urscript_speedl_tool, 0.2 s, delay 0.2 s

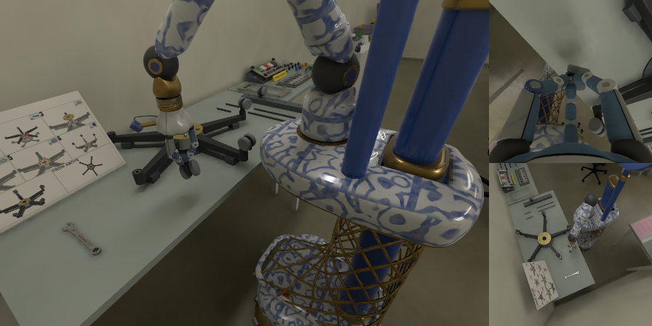R -187 364 564, 0 100 0, 20 0 98, 5, tips 0 -11 146, 12 6 146, -6 4 144. Base. Camera 1296, -2 56 83, 100 3 0

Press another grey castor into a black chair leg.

speedl(in_tool([0.000, 0.000, 0.000, 0.00, 0.00, 0.00]), a=5)
rq_move(255)
set_thumb([0.000, 0.000, 0.000])
set_index([0.000, 0.000, 0.000])
set_middle([0.000, 0.000, 0.000])
set_base([0.004, -0.003, 0.00])
